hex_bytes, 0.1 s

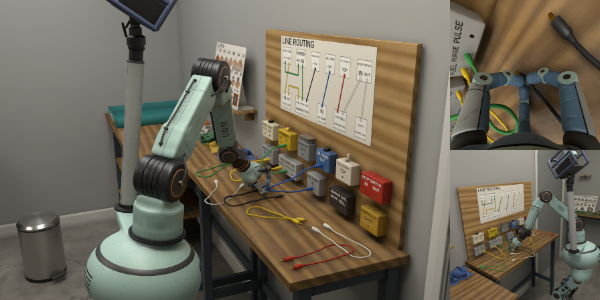R 145 706 1754, 57 75 33, -66 66 -36, 8, tips 0 -10 130, 12 4 133, -13 5 133. Base. Camera 714, -1 29 96, 100 2 0

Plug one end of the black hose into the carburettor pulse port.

800800800800800800FFF800800800800800800800800800800800800
